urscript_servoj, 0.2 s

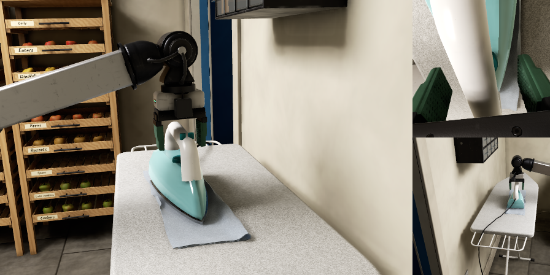R joints -6 105 217 238 0 -105 -89, 895 97 997, 0 0 -100, 100 8 0, 75. Camera 794 -719 1201, 18 96 -23, 98 -19 -3
servoj([-0.1011, 1.8365, 0.217, 0.238, -0.0039, -1.8340, -1.5554])
rq_move(53)

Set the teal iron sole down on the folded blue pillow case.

servoj([-0.1002, 1.8362, 0.217, 0.237, -0.0010, -1.8322, -1.5535])
